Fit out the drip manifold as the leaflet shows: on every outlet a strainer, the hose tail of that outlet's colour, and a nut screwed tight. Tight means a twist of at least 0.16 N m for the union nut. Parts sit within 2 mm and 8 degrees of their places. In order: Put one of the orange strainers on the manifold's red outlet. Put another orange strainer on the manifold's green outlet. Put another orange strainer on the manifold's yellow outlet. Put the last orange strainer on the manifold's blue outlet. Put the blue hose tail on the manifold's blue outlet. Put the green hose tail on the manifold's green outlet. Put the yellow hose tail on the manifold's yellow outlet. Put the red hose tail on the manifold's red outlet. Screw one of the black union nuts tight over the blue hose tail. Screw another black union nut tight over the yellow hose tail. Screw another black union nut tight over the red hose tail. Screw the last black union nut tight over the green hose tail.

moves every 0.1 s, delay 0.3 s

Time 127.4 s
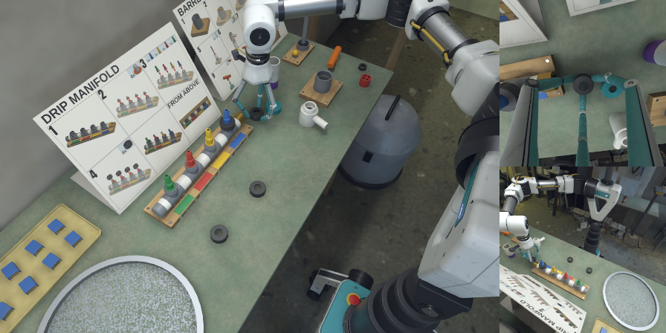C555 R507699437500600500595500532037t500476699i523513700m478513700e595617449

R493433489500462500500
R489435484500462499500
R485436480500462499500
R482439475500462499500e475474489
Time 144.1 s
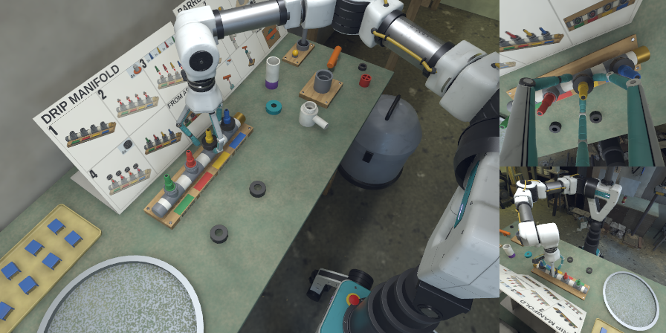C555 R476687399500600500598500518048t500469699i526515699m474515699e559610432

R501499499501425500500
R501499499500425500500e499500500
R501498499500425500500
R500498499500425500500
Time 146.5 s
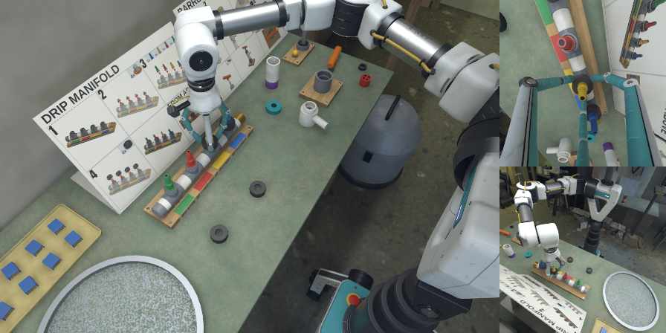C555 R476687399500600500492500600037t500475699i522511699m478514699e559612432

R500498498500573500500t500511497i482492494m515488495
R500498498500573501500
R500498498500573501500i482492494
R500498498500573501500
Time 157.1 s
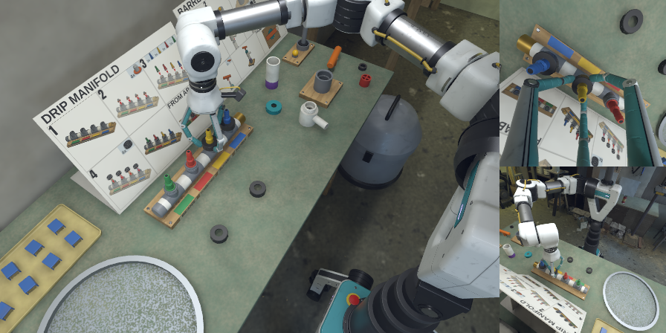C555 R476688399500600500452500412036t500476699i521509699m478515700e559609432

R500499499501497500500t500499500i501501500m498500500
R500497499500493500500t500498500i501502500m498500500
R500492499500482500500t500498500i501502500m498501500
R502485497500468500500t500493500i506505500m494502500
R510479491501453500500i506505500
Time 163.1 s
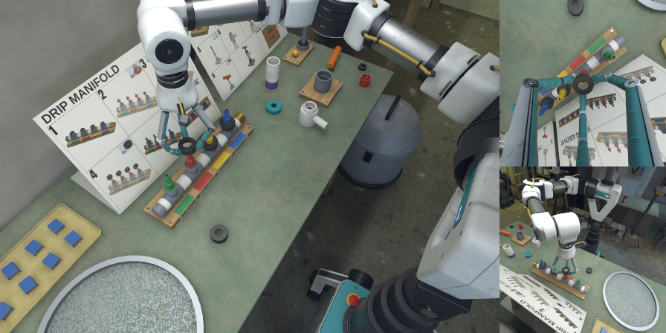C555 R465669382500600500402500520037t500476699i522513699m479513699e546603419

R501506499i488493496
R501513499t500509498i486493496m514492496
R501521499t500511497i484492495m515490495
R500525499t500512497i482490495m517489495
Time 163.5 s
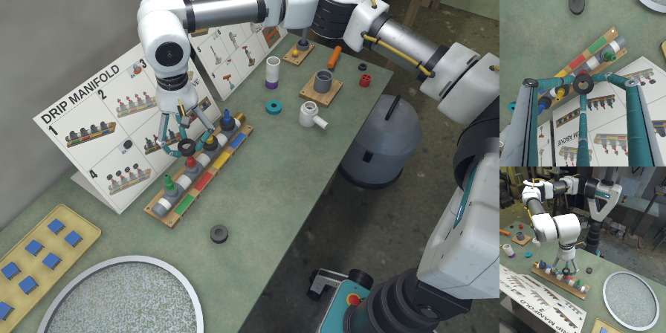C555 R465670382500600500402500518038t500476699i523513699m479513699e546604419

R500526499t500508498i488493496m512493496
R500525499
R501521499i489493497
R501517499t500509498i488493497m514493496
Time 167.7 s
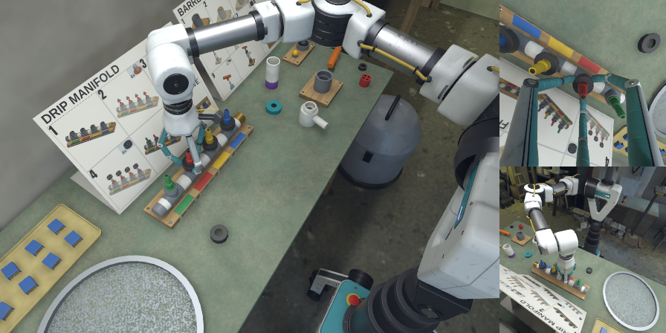C555 R465686382500600500439500421037t500476699i522513699m479513699e546609420

hold
hold
R500500498500498500500t500509498i487493497m514492496
R500500498500495500500t500503499i496498499m505497499
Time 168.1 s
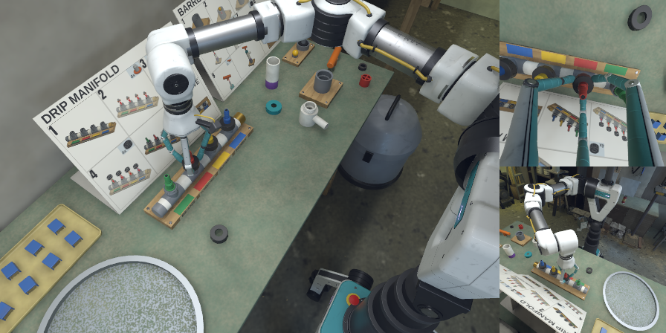C555 R465687382500600500422500438037t500476699i522513699m479513699e546609420

R500500498500487500500t500499500i501500500m499500500
R500500498500477500500t500499500i501501500m499501500
R500499499500458500500t500499500i502501500m499502500
R500499499500442500500t500498500i502501500m499502500
R501498499501431500500t500497500i502501500m498502500
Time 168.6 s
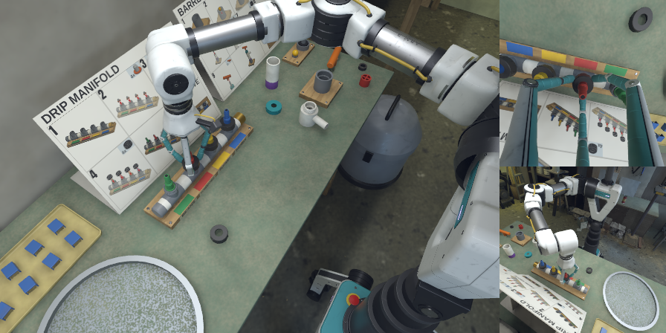C555 R465687382500600500425500434039t500474699i523514699m477512700e546609420

R501499499501427500500
R501498498501426500500m498501500
R500499498500425499500t500499500
R500499498500425499500i501500500
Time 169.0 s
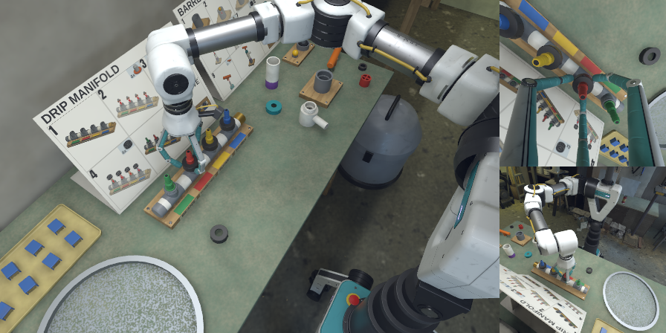C555 R465687382500600500473500404044t500472699i525515699m476515700e546610420

R500499499500425499500
R501499499500425500500
R501499499500425500500e501499501
R501499499500425500500
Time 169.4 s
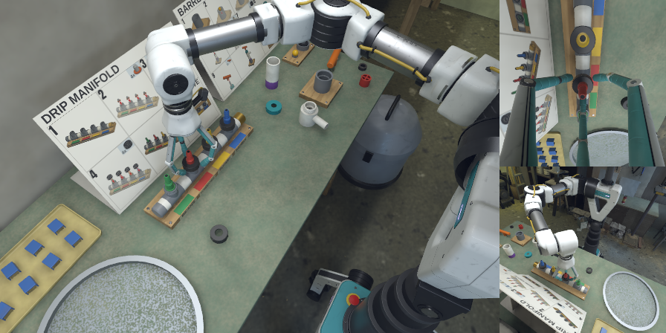C555 R465687382500600500556500417047t500470699i526515699m474516700e546611420

R500498499501425500500
R500498498500424500500
R500498498500424500500
R501499499500425500500
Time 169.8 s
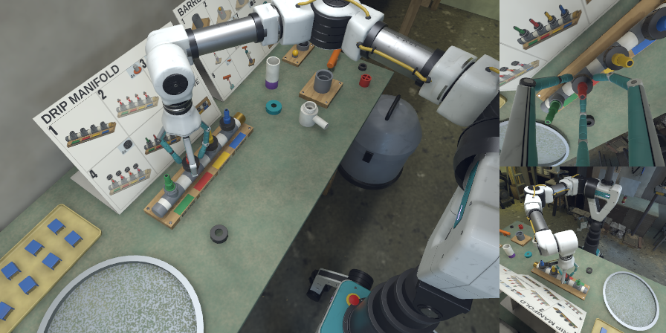C555 R465687382500600500598500478048t500470699i526515699m474516700e546611420

R500499499500425500500
R500499499500425500500
R500499499500425500500
R501499499500425500500
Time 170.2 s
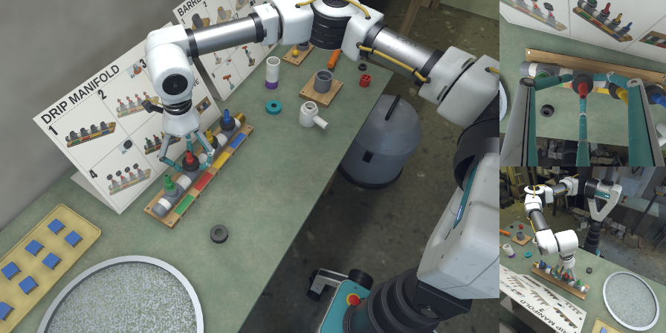C555 R465687382500600500572500569048t500470699i526515699m474516700e545611420

R501499499500425500500
R501499499500425500500
R500499498500429500500
R500499498501449500500
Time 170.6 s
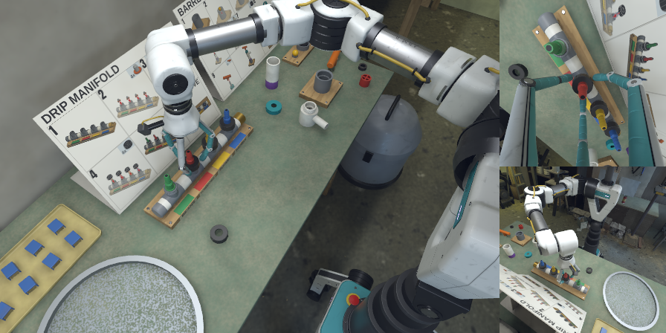C555 R465687382500600500494500600048t500470699i526515699m474516700e546612420

R500499498501472500500
hold
R501499499
hold
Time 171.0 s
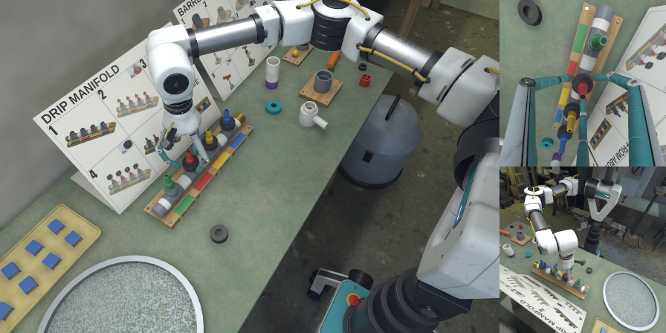C555 R465687382500600500429500570048t500470699i526515699m474516700e546613420

hold
hold
R500499498500502500500t500502501i499499501m503498500
R500499498500503500500t500504501i497498501m505497500
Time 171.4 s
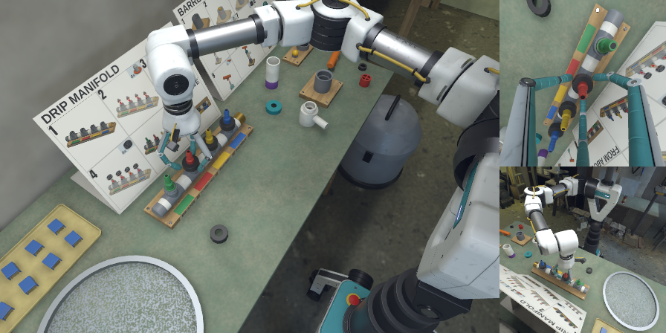C555 R465687382500600501419499558048t500470699i526515699m474516700e546612420

R500499498500505500500t500505500i496498500m505497499
R501499499500509500500t500506500i495497500m505497500
R501499499500518500500t500501500i495497500m500499500
R501499499500530500500t500502499i499499499m501498499
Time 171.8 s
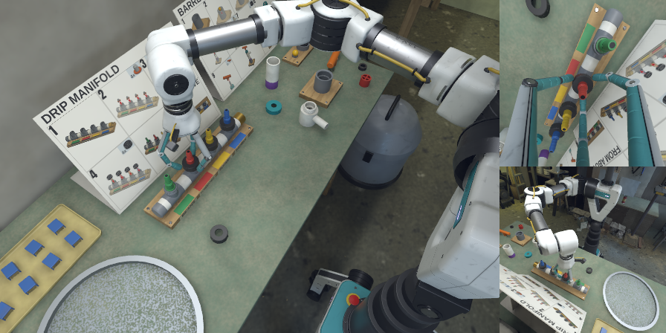C555 R465687382500600501420499560042t500473700i524514700m477514700e546612420

R500499499500546500500t500507497i492496497m507494497
R500499499500560500500t500512497i486494496m513492496e499498499
R500499499500569500500
R500499499500573501500i486495496
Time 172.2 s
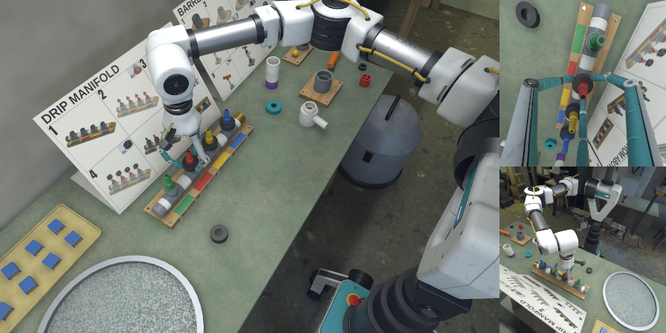C555 R465687382500600500436499577039t500474700i523512700m478513699e546613420

R500499499500574501500m513492496
R500499499500575501500i486494496
R500499499500575500500t500511497i485493496m515491496
R501499499500575500500t500512496i484493495m516490495
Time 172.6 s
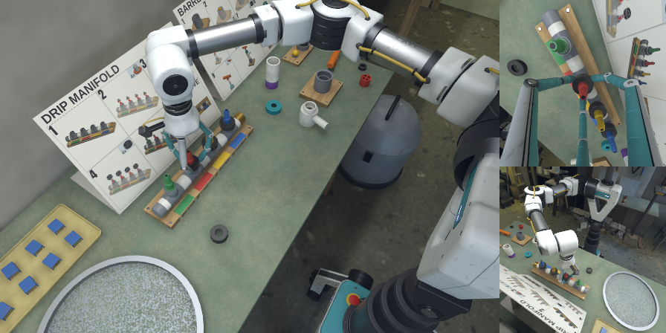C555 R465687382500600500509500600037t500476699i522512699m479513699e545612420

R501499499500574500500t500513497i483492495m517490495
R501499499500574500500t500514496i482492494m518489494
R501498499500575500500
R501499499500575500500e501496500
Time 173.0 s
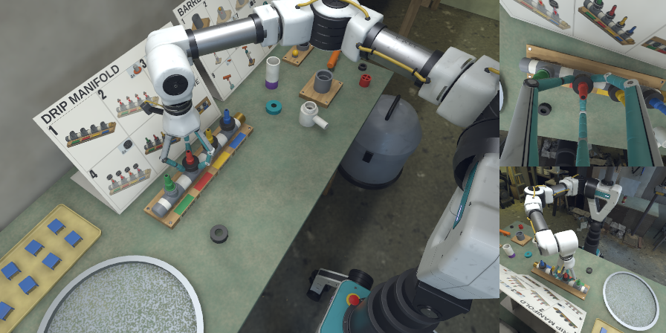C555 R465687382500600500582500558036t500476699i522512699m479513699e546612420

R501498499501575500500
R501498499501574500500
R501499499500574500500
R501499499500574501500
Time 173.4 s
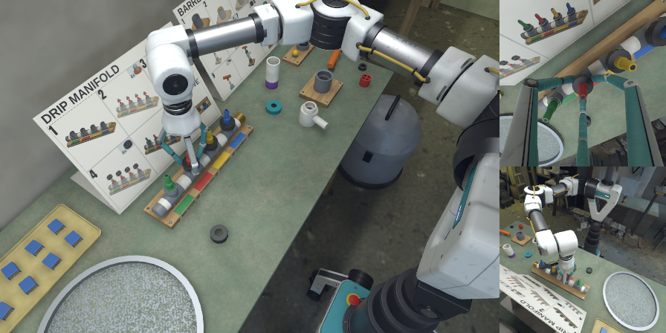C555 R465687382500600500597500476036t500476699i521512699m479513699e546611420

R501498499500575501500
R501498498500575500500
R500498498500575500500
R500498499500575500500
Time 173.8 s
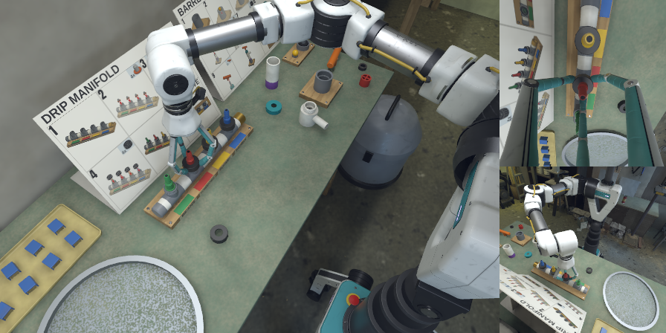C555 R465687382500600500554500416036t500476699i521512699m479513699e546610420

R500498498500574500500
R500498499500570500500
R500498499500551500500
Ri481492494m518490494
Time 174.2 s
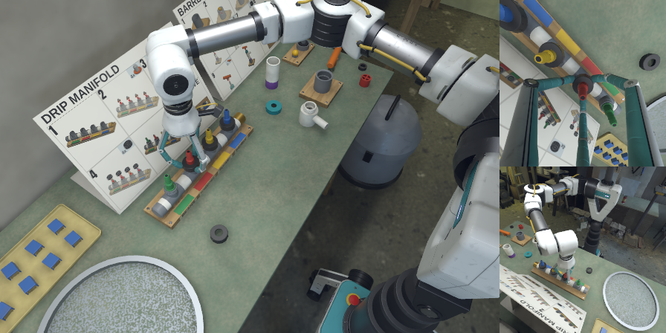C555 R465687382500600500461500408036t500476699i522512699m479513699e546610420

hold
hold
hold
hold
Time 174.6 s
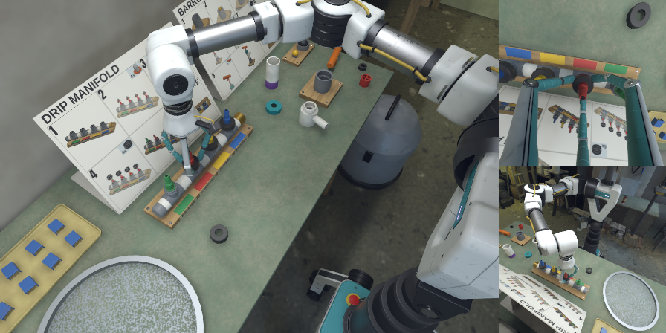C555 R465687382500600500419500441036t500476699i522512699m479513699e546609420

R500498498500499500500t500507498i490496497m509495497
R500498498500496500500t500501500i500500501m500500501
R500498498500488500500t500499500i501500500m499500500
R501499498501477500500t500499500i501501500m499501500
R501499499501459500500t500498499i501501499m499501499
R501499499501443500500t500498500i502501500m498502500
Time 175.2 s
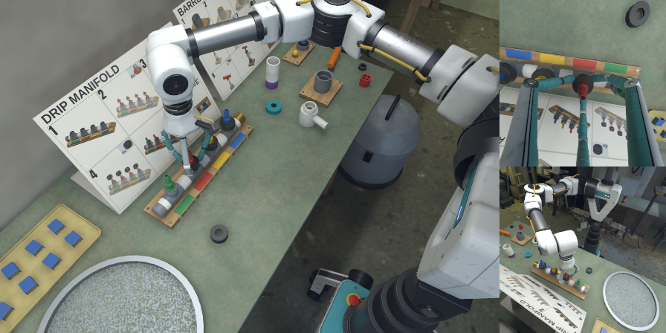C555 R465687382500600500419500442037t500476699i522513699m479513699e546609420

R500499499500432500500t500497500i503501500m498502500
R501499499500427500500i502501500m498502500
R501499499500426499500m498500500
R501499499501426500500
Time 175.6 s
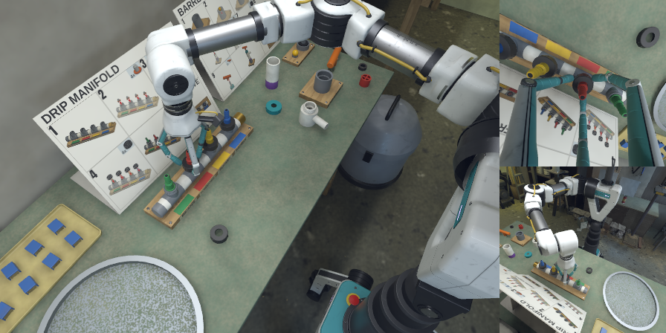C555 R465687382500600501449500414043t500472699i524514699m476515699e546610420

R500499498501426500500t500499500
R500499498500425500500
R500499499500425499500
R501499499500425500500
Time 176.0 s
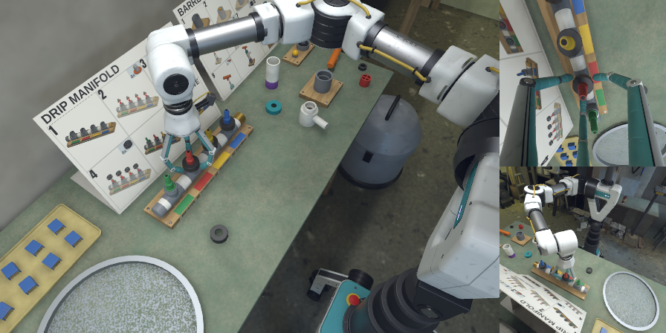C555 R465687382500600500520500402047t500470699i526515699m474516699e546611420

R501499499501425500500e500499500
R501499499501426500500
R500498498501426500500
R500499498500426500500
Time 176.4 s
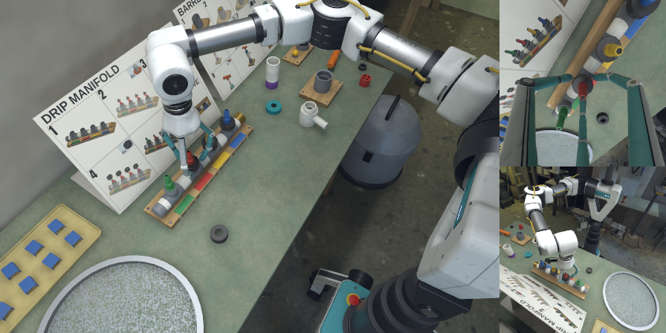C555 R465687382500600500592500461048t500469699i526515699m474515699e546612420

R500499499500425500500
R501499499500425500500
R501499499500425500500
R500499498500425499500
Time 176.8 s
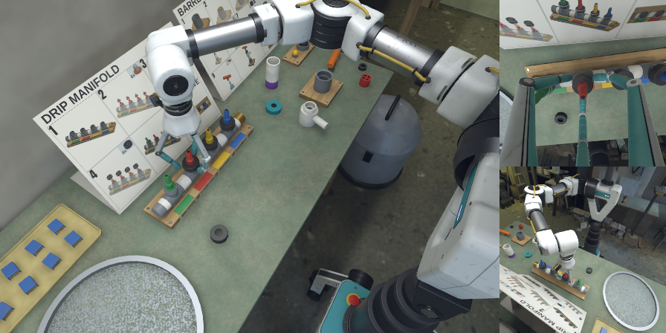C555 R465687382500600501590500545048t500469699i526515699m474515699e546611420

R500499499500426499500
R500499498500426500500
R501499499500426500500
R501499499500429500500
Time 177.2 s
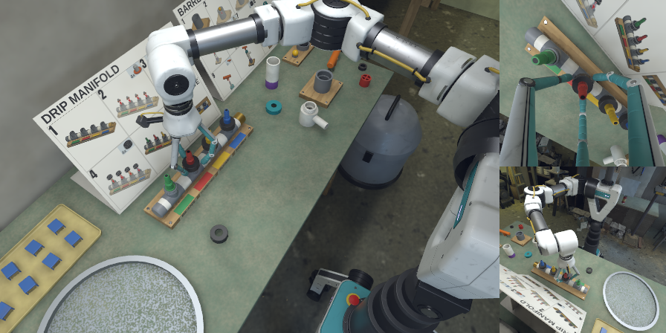C555 R465687382500600500534500594048t500469699i526515699m474515699e546612420

R501499499501449500500
R500499498500472500500
hold
hold
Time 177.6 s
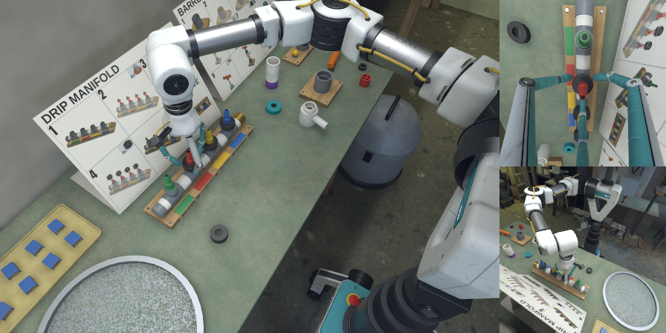C555 R465687382500600500451500587048t500469699i526515699m474515699e546613420

hold
hold
R501498499501502500500t500504500i496498500m504497500
R501498499501503500500
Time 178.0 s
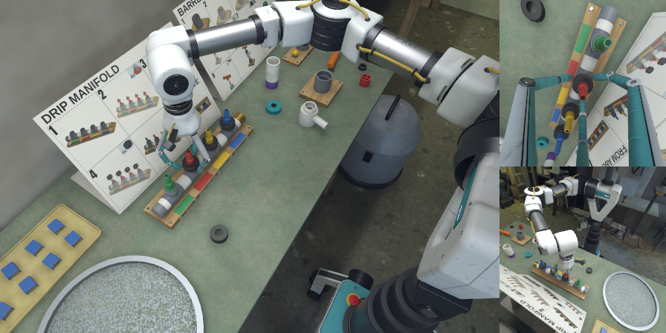C555 R465687382500600500424500566048t500469699i526515699m474515699e546613420

R500499499500506500500t500504500i496498500m504498500
R500499499500509500500t500504500i496498500m504498500
R500499499500518500500t500499500i501500500m501500500
R501499499500529500500t500504499i494497498m506496498
R501499499500546500500t500510497i487493496m512492496
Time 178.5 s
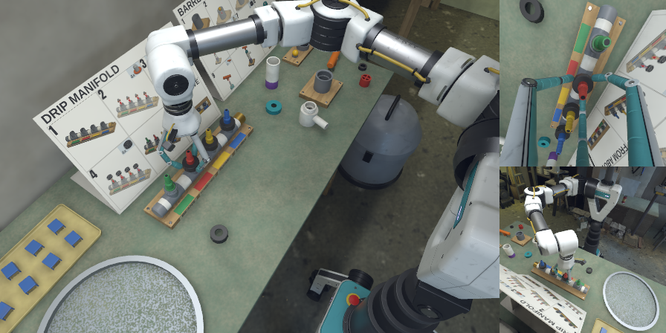C555 R465687382500600501426500567041t500473699i523514699m477513700e546613420

R501499498500559500500t500514496i482490494m517489494e499497499
R500499498500568500500i483491495
R500499498500572501500
R500499499500573501500
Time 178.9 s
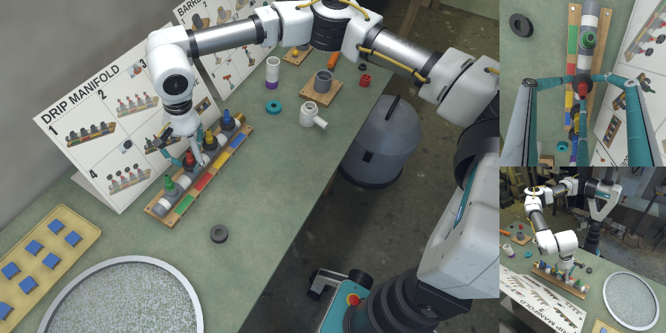C555 R465687382500600500450500587038t500474699i522512699m479513699e546613420

R500499499500573501500
R500499499500573500500
R500499499500573500500
R500499499500573500500
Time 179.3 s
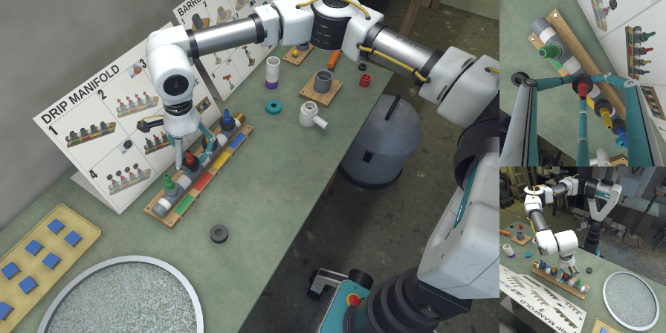C555 R465687382500600500528500596036t500475698i522512699m480513699e546612420

R500499499500573500500
R500499499500573500500
R500498499500573500500
R500498499501573500500
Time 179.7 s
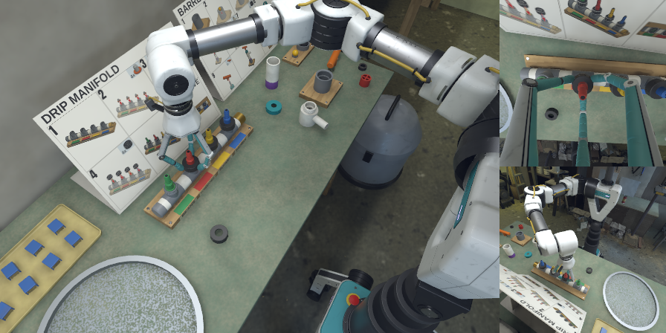C555 R465687382500600500590500543036t500475698i521512699m479513699e546612420

R500499499501573500500
R500499499500573500500
R501499499500573501500e501497501
R501499499500573501500
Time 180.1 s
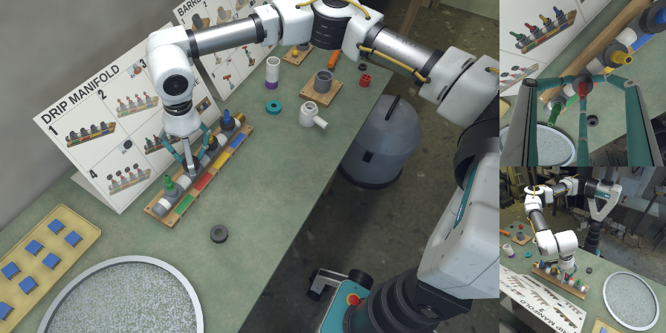C555 R465687382500600500596500471036t500475698i521512699m479513699e546612420

R501498499500573500500
R501498499500574500500
R501499499500574500500
R501499499500573500500
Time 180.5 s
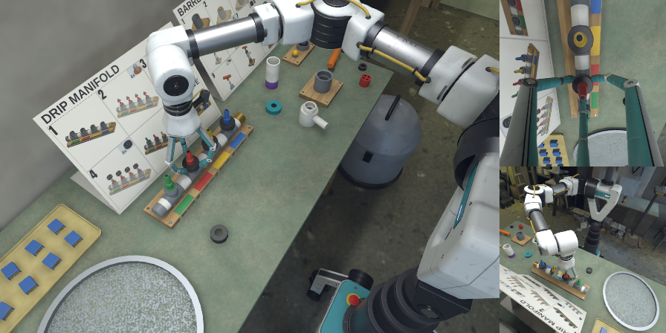C555 R465687382500600500532500405036t500475698i521512699m480513699e546610420

R501498499500569500500
R501498499500550500500
hold
hold
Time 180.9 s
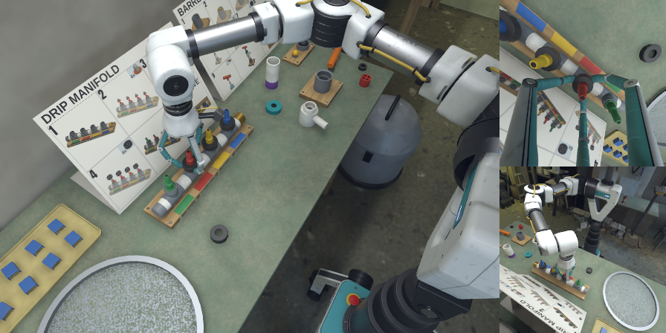C555 R465687382500600500450500413036t500475698i522512699m480513699e546610420

hold
hold
hold
R501498499500499500500t500506499i491496498m508494498
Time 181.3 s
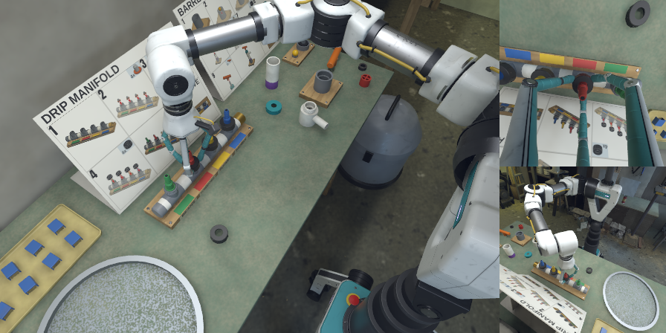C555 R465687382500600500418500442036t500475698i522512699m480513699e546610420

R501498499500496500500t500499500i500500501m500500501
R501498499501488500500i501500500m499500500
R500499499501477500500t500498500i501500500m499501500
R500499498501460500500t500498500i502500499m499501499
R500499498500445500500t500498500i502500499m499501499
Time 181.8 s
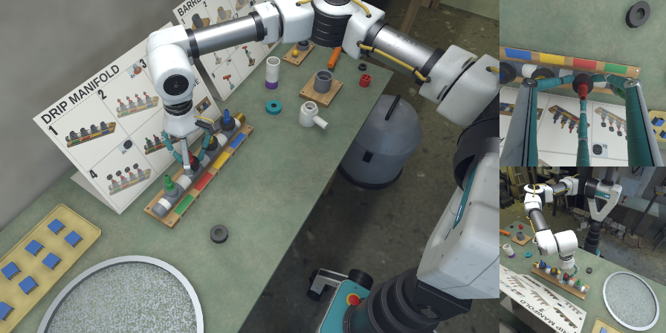C555 R465687382500600500420500440039t500474699i523513700m478514700e546610420

R501499499500434500500
R501499499500430500500i501501500m497501500
R500499499500428500500t500499501
R500499498501428500500i501501501
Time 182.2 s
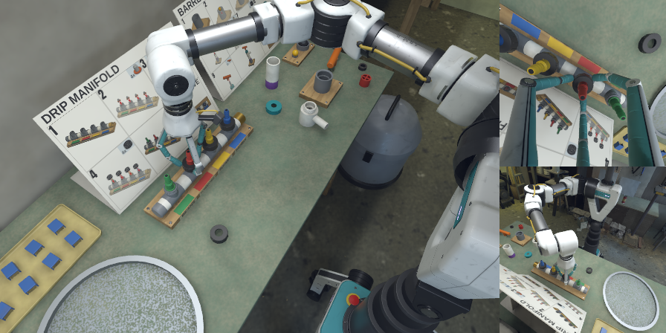C555 R465687382500600500448500415043t500472698i525514699m477515699e546610420

R500499498501428500500t500498500
R501499498501428500500t500499500
R501499499501428499500t500499500
R501499499501428499500e498499498
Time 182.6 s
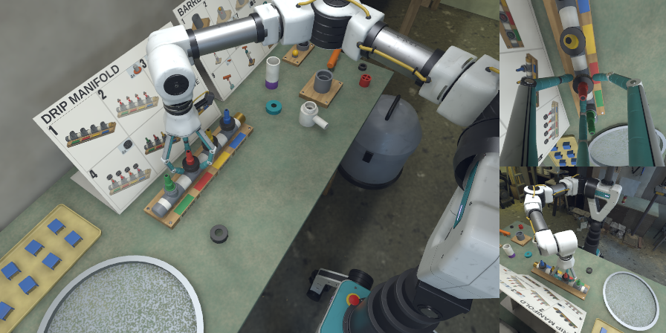C555 R465687382500600500527500404046t500471699i526515699m474516699e546611420

R500499499500428500500
R500498499500428500500
R501498499500428500500
R501499499500428500500
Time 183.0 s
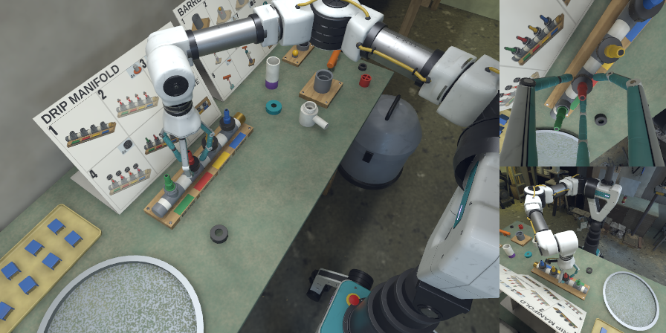C555 R465687382500600501589500455048t500470699i526515700m474516699e546611420

R500499498500428500500
R500499499500427500500
R500499499501427500500
R500499498501428500500
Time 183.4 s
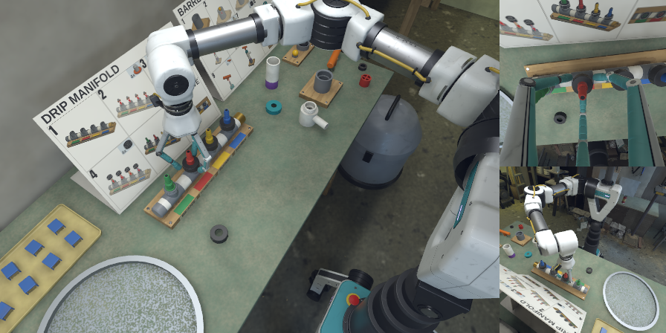C555 R465687382500600500593500536048t500470699i526515700m474516699e546611420

R501499498500428500500
R501499498500428499500
R501499499500428499500
R500499499500432500500
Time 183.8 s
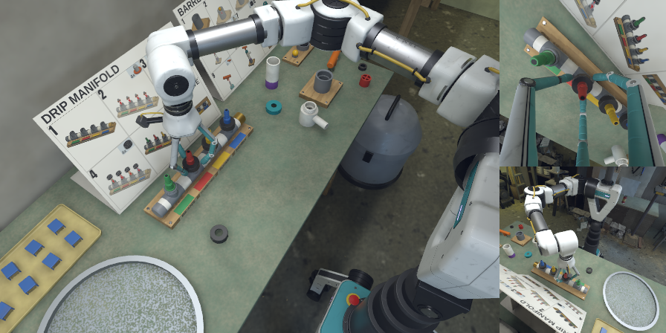C555 R465687382500600501526499597048t500470699i526515700m474516699e546612420

R500499499500451500500
R500499499500473500500
hold
hold
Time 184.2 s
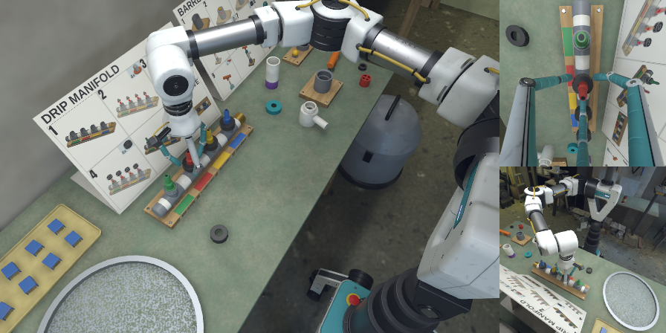C555 R465687382500600500448500585048t500470699i526515700m474516699e546613420

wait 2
R501499499500502500500t500504501i495497500m503497501
R501499499500503500500
R501499499500506500500t500505500i495497500m504497500
R500499498500509500500t500507500i499500500m505497500
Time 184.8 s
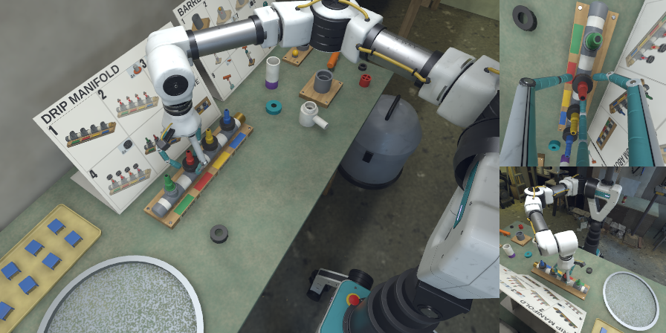C555 R465687382500600500436500577048t500470699i526515700m474516699e546613420

R500499498501518500500t500502499m505497499
R500499499501530500500t500504499i494497499
R500499499500547500500t500508497i487493496m510493496
R500499499500562501500t500511496i485492495m513492495e500497500
